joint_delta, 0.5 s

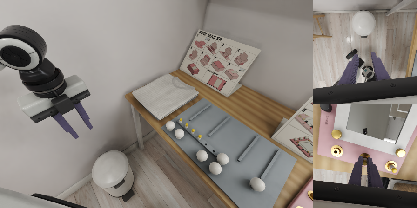R joints 46 110 -94 81 -64 49 -91, 153 -701 54, 0 0 -100, 79 -61 0, 13. L joints 102 77 -93 133 98 -94 -64, 319 303 224, 0 0 -100, 86 -51 0, 36. Torso joints 376. Base. Camera 148 19 585, 67 16 -73, 23 -97 0

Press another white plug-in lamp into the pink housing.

R501486487487509489493487 L500497500499500499502500 B500500500
